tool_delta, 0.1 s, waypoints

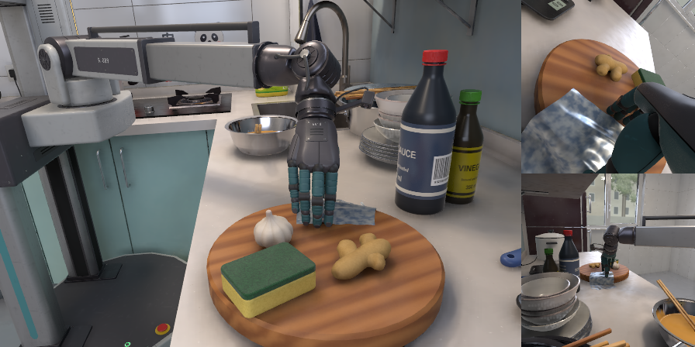R 87 271 543, -1 100 3, -15 2 -99, 80, tips 15 0 122, 21 94 122, 4 96 123, -12 95 120, -28 94 102. Camera 1141, -2 36 93, 100 6 0

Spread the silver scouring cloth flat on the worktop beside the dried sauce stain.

R503468484501500500487t500508500i500492501m500492500r500492500l500493503
